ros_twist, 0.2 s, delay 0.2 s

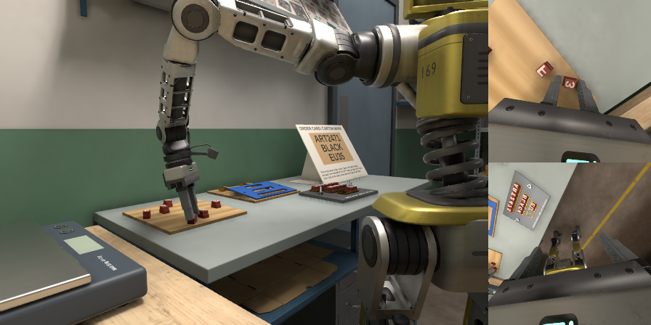R 382 -129 374, 0 0 -100, 0 -100 0, 110. L 116 551 34, -2 -21 -98, -99 10 0, 32. Base. Camera -623 392 227, 99 4 -9, 4 -100 -2

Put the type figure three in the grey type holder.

right_twist: {linear: {x: 0.000, y: 0.000, z: 0.000}, angular: {x: 0.00, y: 0.00, z: 0.00}}
right_gripper: {position: 0.110}
left_twist: {linear: {x: 0.000, y: 0.000, z: 0.000}, angular: {x: 0.00, y: 0.00, z: 0.00}}
left_gripper: {position: 0.010}
cmd_vel: {linear: {x: 0.000, y: 0.000}, angular: {z: 0.00}}
